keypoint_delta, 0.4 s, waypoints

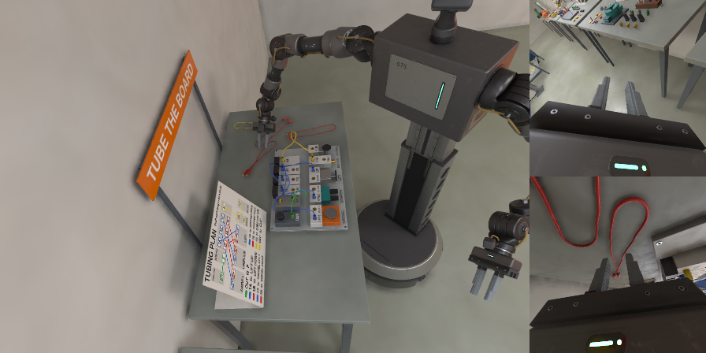R -223 1185 1176, -20 81 -55, 94 0 -34, 28. L 440 997 300, -49 45 -75, -47 59 66, 28. Base. Camera 2083, -14 77 62, 98 18 0

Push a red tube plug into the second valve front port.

R439488360456487527439487498 L500500500 B500500500
